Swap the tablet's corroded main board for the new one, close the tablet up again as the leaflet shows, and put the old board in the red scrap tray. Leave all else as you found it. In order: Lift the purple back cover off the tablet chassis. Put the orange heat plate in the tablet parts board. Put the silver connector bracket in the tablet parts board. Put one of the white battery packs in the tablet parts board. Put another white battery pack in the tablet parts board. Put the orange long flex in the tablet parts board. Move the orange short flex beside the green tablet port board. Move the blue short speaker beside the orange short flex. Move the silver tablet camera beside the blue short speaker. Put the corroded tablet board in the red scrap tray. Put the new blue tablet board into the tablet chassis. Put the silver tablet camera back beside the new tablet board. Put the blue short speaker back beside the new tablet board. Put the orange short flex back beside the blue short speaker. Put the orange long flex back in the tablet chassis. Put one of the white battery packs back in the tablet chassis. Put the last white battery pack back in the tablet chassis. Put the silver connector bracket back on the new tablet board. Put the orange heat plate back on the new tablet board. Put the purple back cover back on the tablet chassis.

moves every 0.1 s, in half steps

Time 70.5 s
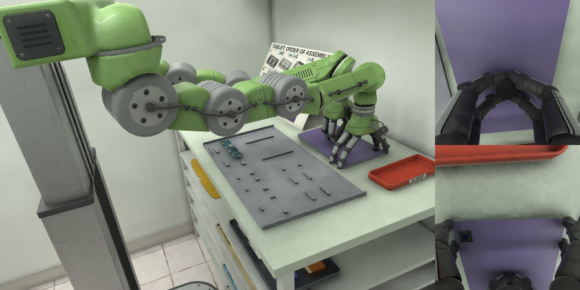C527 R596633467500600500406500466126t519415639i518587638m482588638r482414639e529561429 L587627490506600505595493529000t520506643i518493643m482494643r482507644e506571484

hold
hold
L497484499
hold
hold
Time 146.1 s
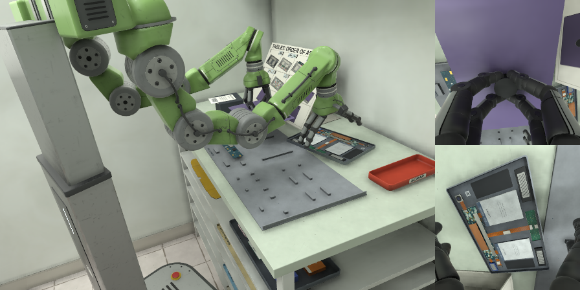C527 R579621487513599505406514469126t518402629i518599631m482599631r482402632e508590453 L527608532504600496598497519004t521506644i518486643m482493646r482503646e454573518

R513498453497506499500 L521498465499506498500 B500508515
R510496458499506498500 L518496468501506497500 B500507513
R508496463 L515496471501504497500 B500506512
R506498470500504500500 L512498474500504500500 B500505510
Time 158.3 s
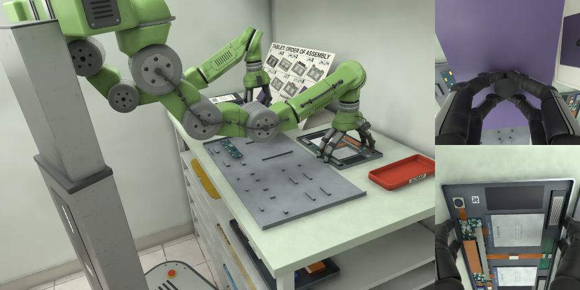C527 R589633477501600500405501469126t518415639i518587638m482587638r482415639e517587454 L527608532505600496598496519004t521506644i518486643m482493646r482503646e453572520

Rt500512505i500482507m500482507r500519507 L498502488
Rt500500499i500501500m500501500r500499500 L500506477e500496489
R495500498498502501500t500499499i500501499m500501499r500499499 L502508465
R495496498t500499499i500502499m500502499r500499499 L501512455
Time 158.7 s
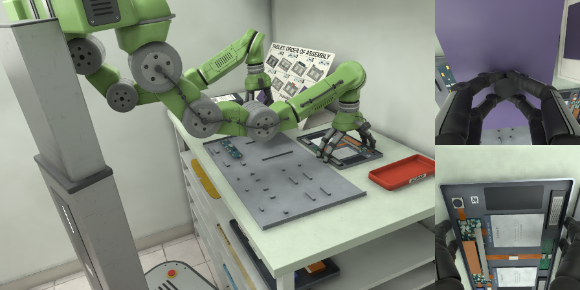C527 R589634477501600500405501469126t518412637i518588637m482588637r482412637e516586454 L528610527505600496598496519004t521506644i518486643m482493646r482503646e453572518

R495494498t500499499i500503498m500503498r500499499 L498516454
R495488498t500497497i500506496m500506496r500496498 L499516449
R495484498t500493495i500510494m500511494r500493496 L499514449
R494480500i500511493m500513493r500492496 L498516448
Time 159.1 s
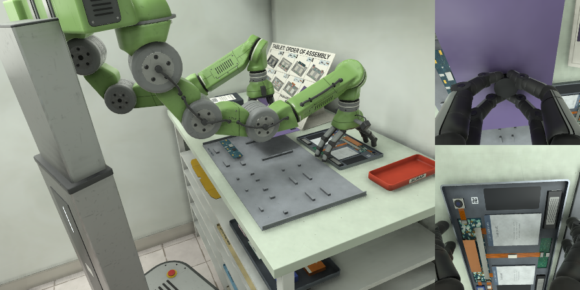C527 R589632477501600500405501470126t518407633i518594634m482596633r482407634e516586454 L529614516505600496598496519004t521506644i518486643m482493646r482503646e452575513

R496478501t500497498i500504497m500505497r500497498 L500516447
R499474503i500499500m500497501r500501500 L501520449
R499470503t500501501i500498501m500494503 L503522450
R498466501 L502524453
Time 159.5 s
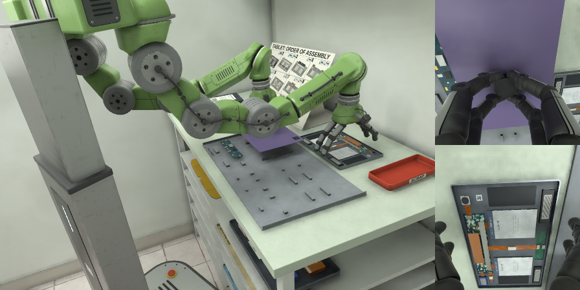C527 R589627477501600500405501470126t518406632i518594633m482594633r482406634e517584454 L530618505505600496598496519004t521506644i518486643m482493646r482503646e452578508

R497464499 L499528456
R497464497 L497530467
R497466499 L496532482
R498468501 L497524492
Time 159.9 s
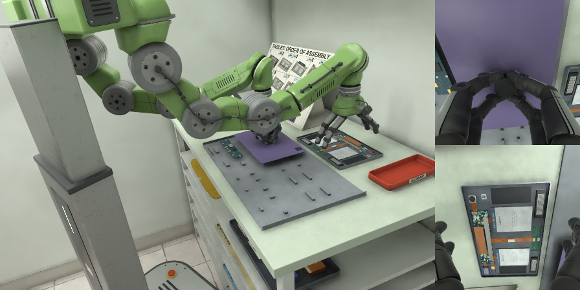C527 R589620477501600500405501470126t518406633i518594633m482594634r482407634e518580454 L530625500505600496598496519004t521506644i518486643m482493646r482503646e452582505

R496472501 L497516497
R496478499
R496484499
hold
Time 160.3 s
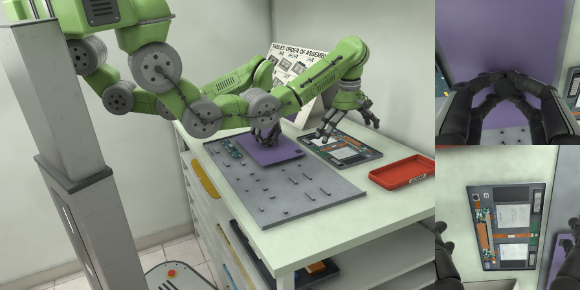C527 R589617477501600499405501470126t518406633i518594633m482594634r482407634e518577454 L530626500505600496598496519004t521506644i518486643m482493646r482503646e451583505

hold
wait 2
L496498501
L495498504
hold
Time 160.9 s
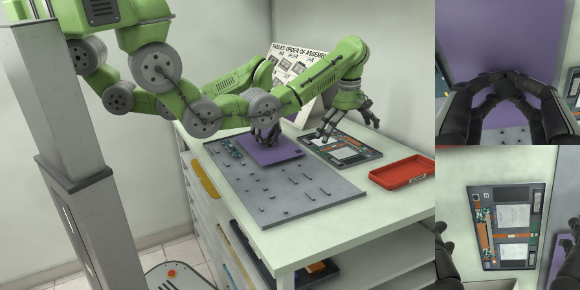C527 R589617477501600499405501470126t518406633i518594633m482594634r482407634e518577454 L529626500505600496598496519004t521506644i518486643m482493646r482503646e451583505

hold
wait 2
L497500499
L497502499
L498504501
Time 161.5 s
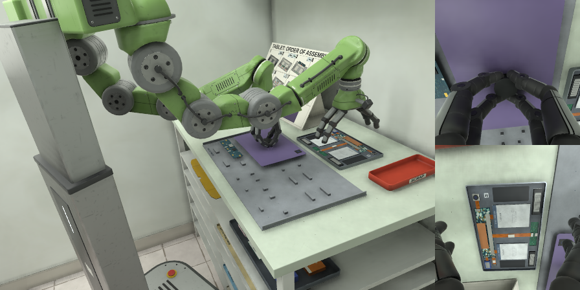C527 R589617477501600499405501470126t518406633i518594633m482594634r482407634e518577454 L529627500505600496598496519004t521506644i518486643m482493646r482503646e451583505

L496504501
L496504501
L496504499
L498504501
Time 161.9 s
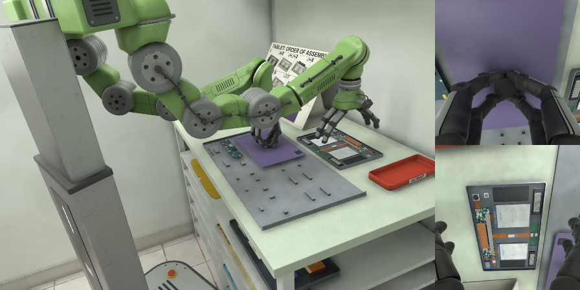C527 R589617477501600499405501470126t518406633i518594633m482594634r482407634e518577454 L529628500505600496598496519004t521506644i518486643m482493646r482503646e451584505

L498498501
hold
hold
hold
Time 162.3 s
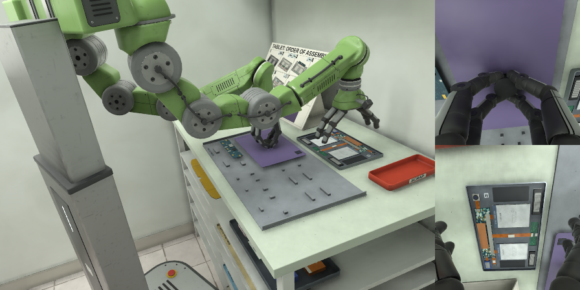C527 R589617477501600499405501470126t518406633i518594633m482594634r482407634e519577454 L530628500505600496598496519004t521506644i518486643m482493646r482503646e451584505

L496498499
hold
Lt498482490
Lt498487493i500517492m500528484r500475484
L496498501t498505500i500502499m500505496r500499496
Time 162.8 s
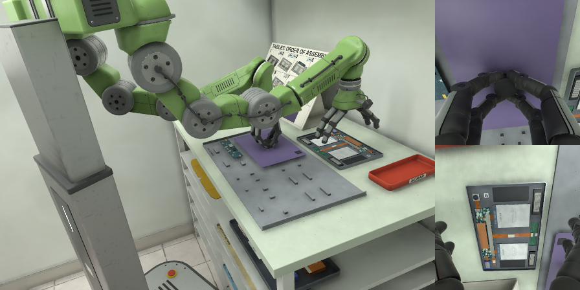C527 R589617477501600499405501470126t518406633i518594633m482594634r482407634e518577454 L530628500505600496598496519004t521506644i518486643m482493646r482503646e451584505

L496496501t498522503i500486503m500481501r500523501
L496494501t498526503i500481503m500474501r500529501
L497494499t498527503i500477504m500470502r500531501
L497496499t498512500i500481503m500476500r500516500
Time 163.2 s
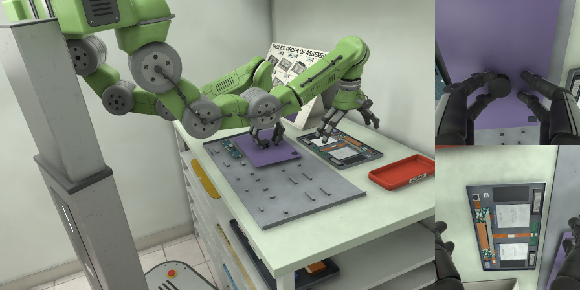C527 R589617477501600499405501470126t518406633i518594633m482594634r482407634e518577454 L529627500505600496598496519042t519531647i518473645m482473646r482528647e451583505

L497494499t499502500i500486502m500484499r500504500
L496494499i500490501
L496490499m500504500
L496484501t500499500i500504500m500509501
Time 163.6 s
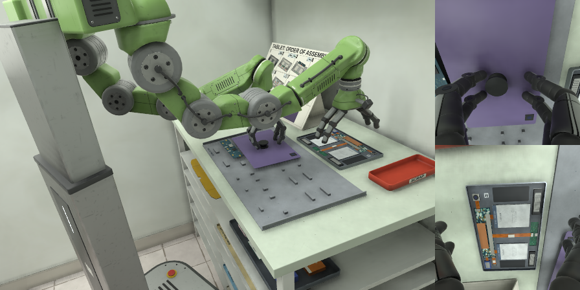C527 R589617477501600499405501470126t518406633i518594633m482594634r482407634e518577454 L529626500505600496598496519057t518533647i518460647m482458646r482533647e451583505

L498476501i500507500
L498470501i500508500
L500462500
L501460502m500501500
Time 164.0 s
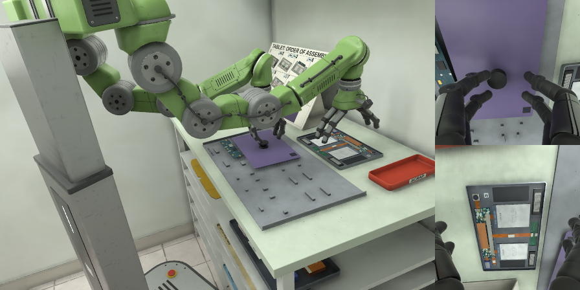C527 R589617477501600499405501470126t518406633i518594633m482594634r482407634e518577454 L530620500505600496598496519050t518532647i518467647m482467647r482532647e452580505

L505462502m500501500
L507468502
L510474503
L508480504
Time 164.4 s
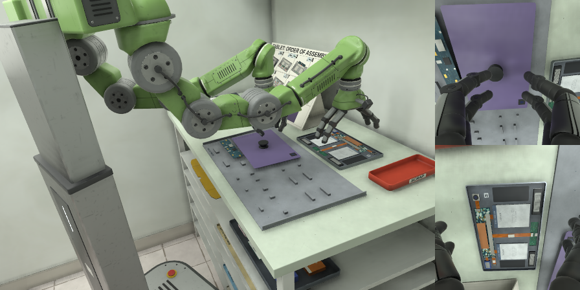C527 R589617477501600499405501470126t518406633i518594633m482594634r482407634e518577454 L532614500505600496598496519049t518532647i518467647m482468647r482532647e455575505

L503488503
hold
L496498501
hold
hold
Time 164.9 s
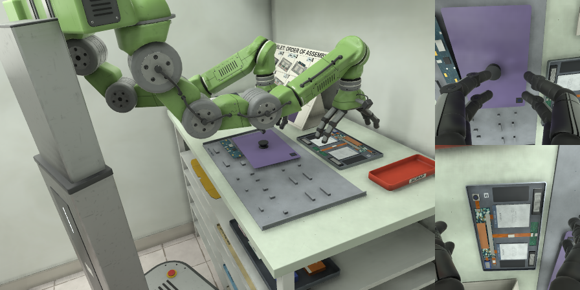C527 R589617477501600499405501470126t518406633i518594633m482594634r482407634e518577454 L532612501505600496598496519049t518532647i518467647m482468647r482532647e456574505

Lt500494502i500502501m500502501r500498502
Lt500476503i500506503m500506504r500492505
Lt500455499i500516507m500516508r500485508
Lt500441487i500521507m500521507r500480507
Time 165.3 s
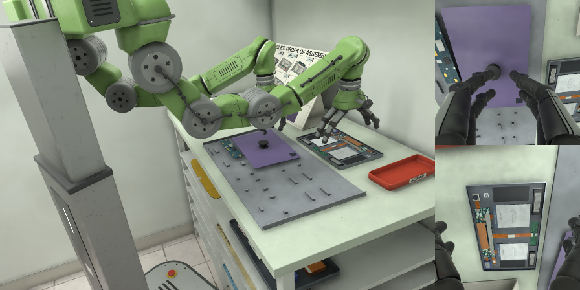C527 R589617477501600499405501470126t518406633i518594633m482594634r482407634e518577454 L532613501505600496598496519010t518501650i518475653m482475653r482525654e456574505

Lt500450482i500517504m500517504r500482504
Lt500471485i500510501m500510501
Lt500479486i500514499m500504500
Lt498490494i500512498m500503499r500495498
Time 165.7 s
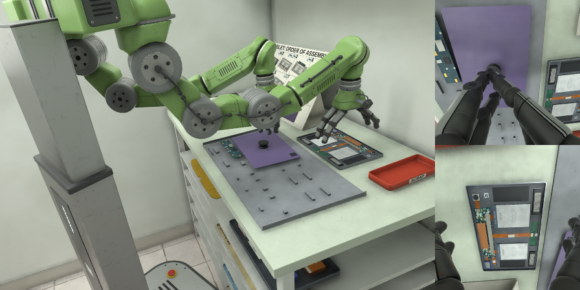C527 R589617477501600499405501470126t518406633i518594633m482594634r482407634e518577454 L532613501505600496598496519000t518478644i518469657m482488656r482510656e456574505

Lt494497497i500524488m500506489r500494490
Lt488510502i500524470m500505472r500493472
Lt485517502i500519455m500500458r500504458
Lt488518502i500518458m500497465r500506462
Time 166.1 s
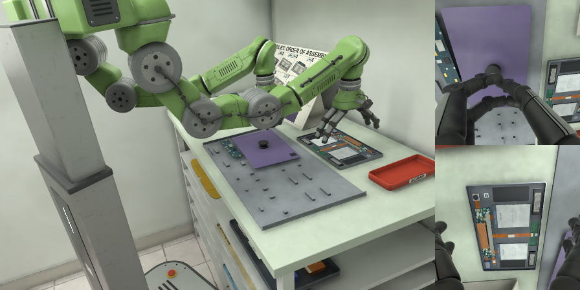C527 R589617477501600499405501470126t518406633i518594633m482594634r482407634e518577454 L532613501505600496598496519000t504491647i518490626m482493624r482506624e456574505

Lt494512501m500497477
Lt497505500i500496494m500497494
Lt499503500i500496497m500498496r500502497
Li500497498
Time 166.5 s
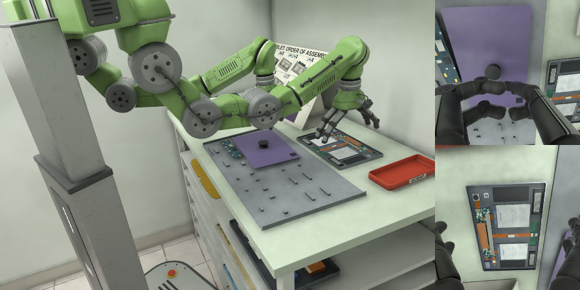C527 R589617477501600499405501470126t518406633i518594633m482594634r482407634e518577454 L532613501505600496598496519000t500499647i518489610m482490609r482511609e456574505

Rt500502501i500498501m500499501r500501501 Lt500501500m500499498
Rt500507506i500493505m500493505r500506505
Rt500514511i500486510m500486510r500513510
Rt500517511i500483511m500483511r500517511
Rt500514508i500485509m500486509r500515509
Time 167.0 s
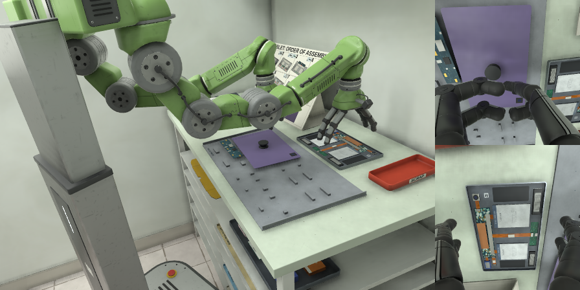C527 R589617477501600499405501470126t518418643i518583642m482583642r482417642e518577454 L532613501505600496598496519000t500500647i518489608m482489608r482511608e456574505

Ri500491505
Rr500504502
hold
Rt500501500i500498500m500498500r500502500
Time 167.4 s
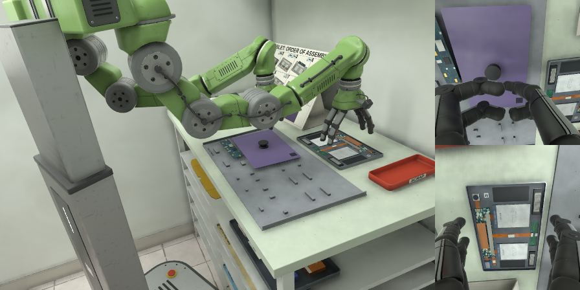C527 R589617477501600499405501470126t518427647i518574646m482574647r482426647e518577454 L532613501505600496598496519000t500500647i518489608m482489608r482511608e456574505

R499500504t500506500i500493500m500493500r500507500
R502502510t500511500i500488500m500488500r500512500
R507506519t500511500i500488500m500489500r500511500
R512510528t500509500i500488500m500489500r500511500
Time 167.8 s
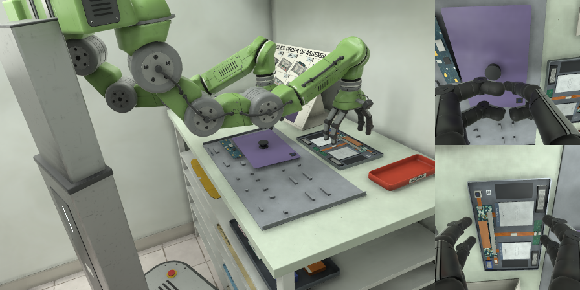C527 R590618480500600499405500470107t518438647i518561647m482562647r482438647e520577456 L532613501505600496598496519000t500500647i518489608m482489608r482511608e456574505

R516514533t500506500i500488500m500489500r500511500
R517516534t500505500i500488500m500489500r500511500
R515516535t500505500i500488500m500489500r500511500
R515514535501498497500t500507499i500488495m500489498r500511497e518494521
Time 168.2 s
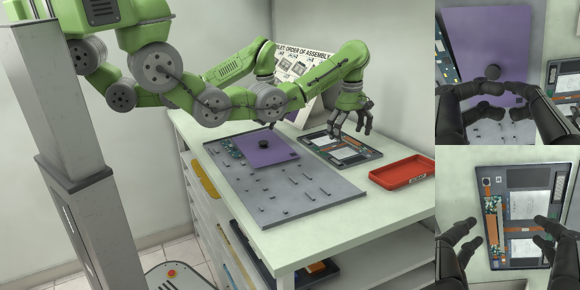C527 R594622487500600499405500470086t518445647i518547647m482549647r482451647e523575460 L533613501505600496598496519000t500500647i518489608m482489608r482511608e456574505

R515514535t500508500i500488491m500489494r500511494
R513514536t500509500i500487485m500488488r500512488
R513508529t500509497i500489488m500488485r500512486
R507508519t500509494i500490493m500489490r500511490
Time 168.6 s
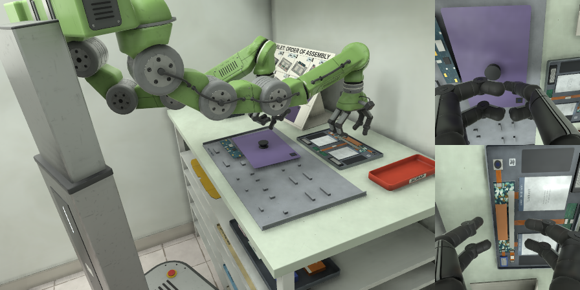C527 R598625494500600499405500469058t518457645i518531632m482533634r482468634e527572464 L533613501505600496598496519000t500500647i518489608m482489608r482511608e456574505

R503504509t500509491i500491498m500490495r500510495
Rt500511487i500496499m500492498r500508498
Rt500511489i500496499m500495499
Rt500509494m500497500
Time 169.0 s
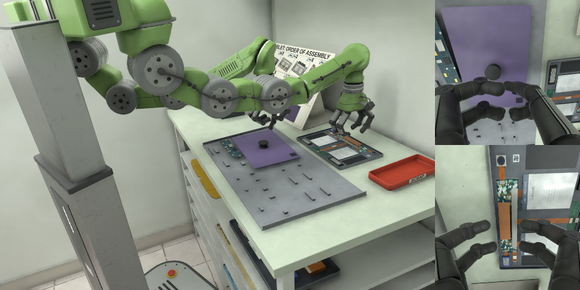C527 R598626494501600500405501469038t518470631i518524630m482524631r482476630e527571464 L532613501505600496598496519000t500500647i518489608m482489608r482511608e456575505

R496496499t500506498i500498500r500501500
Rt500505500m500499500
Rt500496502i500495498m500494498r500505498
Rt500502500i500500501m500499500r500500501
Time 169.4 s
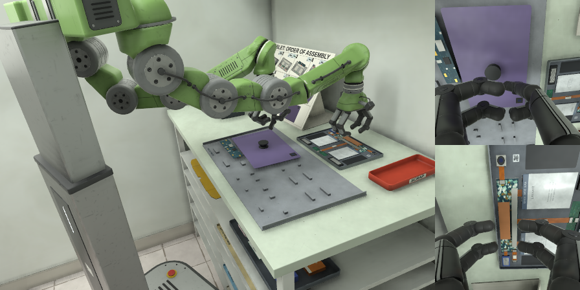C527 R598625494501600500405501469032t518473632i518521630m482521630r482479630e527572464 L532613501505600496598496519000t500500647i518489608m482489608r482511608e456574505

Ri500501500m500501500r500499500
Ri500502501r500498501
hold
hold
R496498499500502500500t500496500i500505500m500505500r500495500 L503500501499500498500
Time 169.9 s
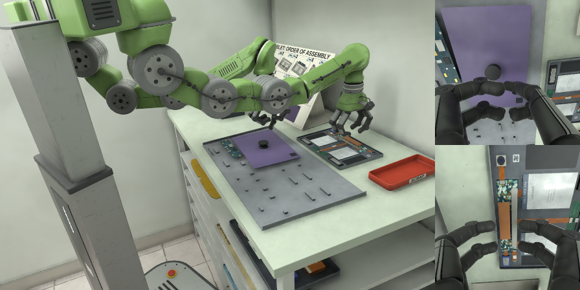C527 R598625494501600500405501469030t518476631i518523630m482523631r482477630e527572464 L532613501505600496598496519000t500500647i518489608m482489608r482511608e456574505

R496498499500504500500t500491502i500510502m500510502r500490502 L511500502501500496500
R497498499500510500500t500488506i500515509m500515509r500485509 L527502505501500491500
R497498499500514500500t500485513i500514514m500514514r500486514 L541504507502500489500
R499498498500522500500t500488514 L551506511503500486500
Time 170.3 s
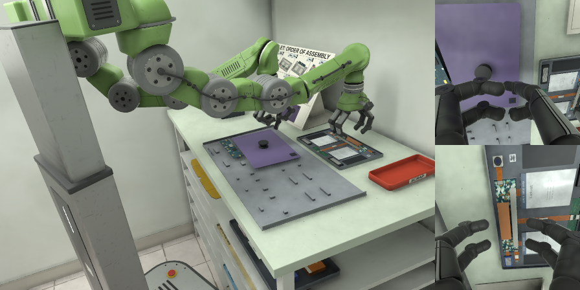C527 R599625494501600500403501475057t518464638i518537639m482538639r482463639e527571464 L538614502510599497598491519000t500500647i518489608m482489608r482511608e458575505

R500498500500526500500t500492509i500507508m500506508r500493508 L556504514502500482500
R500498500500532500500 L560504514503500480500
R501498502500534500500 L562506514503500480500
R501498502500536500500 L564510513504500482500
